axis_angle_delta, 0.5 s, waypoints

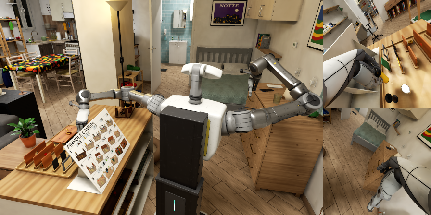R 546 -237 327, 0 0 -100, 100 0 0, 104, tips 9 -10 133, 25 112 135, 7 113 135, -11 113 131. L -136 645 133, 0 0 -100, 82 57 0, 14, tips 16 -35 134, 26 -68 135, 7 -62 135, -11 -44 65. Base. Camera -877 -262 808, 81 40 -42, 44 -90 0

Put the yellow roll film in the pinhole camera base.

right position: 0.0 0.0 0.0; rotation: 0.87 -0.50 0.05 0.1
left position: 0.0 0.0 5.3; rotation: -0.44 -0.90 0.07 0.2; gripper: 0.0; thumb: 0.1 -1.2 -0.3; index: -0.2 0.8 -0.2; middle: -0.1 0.7 -0.3; ring: 0.0 -0.2 -0.4
base: 0.0 0.0 0.0
